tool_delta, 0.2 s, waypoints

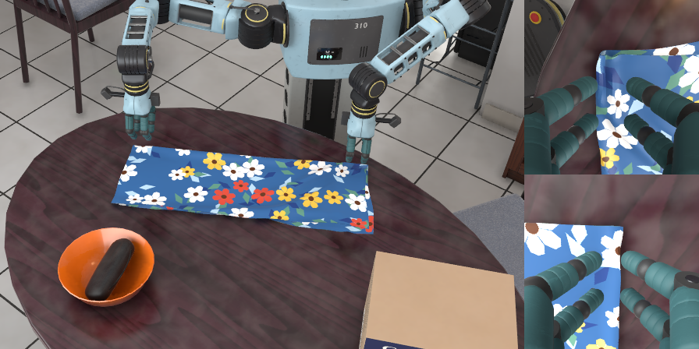R -278 1164 1356, 0 100 0, 12 0 99, 15, tips 18 -15 131, 19 16 131, -19 16 131, -19 -15 131. L 264 1165 1289, 0 100 0, -13 0 -99, 22, tips 18 19 131, 19 -19 131, -19 -20 131, -19 19 131. Camera 1981, 2 69 72, 100 -2 0

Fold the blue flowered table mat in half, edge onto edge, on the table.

R504502503500501501500t500499500i500500500m500500500r500499500 L500500500500500500501i500500500m500500500r500500500
